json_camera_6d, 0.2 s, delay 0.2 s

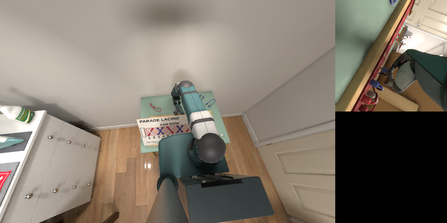R 78 77 983, -45 89 0, 87 44 -21, 0, tips 18 36 107, 20 49 108, 6 45 63. Base. Head -6 63. Camera 965, 0 -45 -89
{"arm": {"position": [0.078, 0.077, 0.983], "rotation": [0.190, 0.097, 0.977, 0.871, 0.442, -0.213], "gripper": 0.000, "thumb": [0.018, 0.036, 0.107], "index": [0.020, 0.049, 0.108], "middle": [0.006, 0.045, 0.063]}, "base": [0.000, 0.000, 0.000], "head": [-0.098, 1.101]}

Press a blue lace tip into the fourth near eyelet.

{"arm": {"position": [0.078, 0.078, 0.987], "rotation": [0.189, 0.100, 0.977, 0.871, 0.441, -0.214], "gripper": 0.000, "thumb": [0.018, 0.041, 0.105], "index": [0.020, 0.044, 0.105], "middle": [0.006, 0.044, 0.066]}, "base": [0.000, 0.000, 0.000], "head": [-0.099, 1.100]}
